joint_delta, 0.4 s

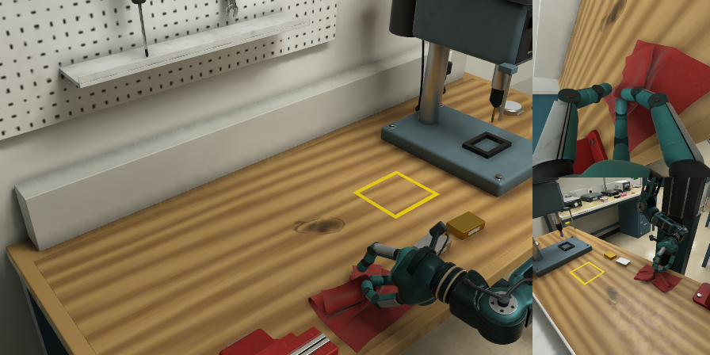R joints -84 -27 101 -95 -81 -73, 318 135 54, 79 7 -61, -61 -5 -79, 12, tips 0 -25 153, 8 5 151, -8 5 151. Torso joints 811. Camera -172 742 760, 66 -51 -54, -62 -79 -1

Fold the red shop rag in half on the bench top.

R797536550493803430488t500500500i492496496m507496496
